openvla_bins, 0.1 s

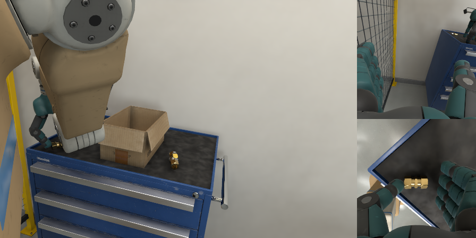R -451 74 807, -6 92 39, 77 -20 60, 73, tips 0 -41 180, 43 58 184, 14 58 184, -14 58 184, -43 58 184. L -919 143 472, 22 -23 95, 97 -1 -22, 156, tips 0 97 180, 43 -93 183, 14 -93 183, -14 -93 183, -43 -93 183. Camera 1381, 11 -94 -32

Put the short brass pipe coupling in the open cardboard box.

128 130 128 128 128 128 120 128 128 128 128 128 128 128 128 128 128 128 128 128 128 128 128 128 128 128 128 128 255 128 128 128 128 128 128 128 128 128 128 128 128 128 128 128
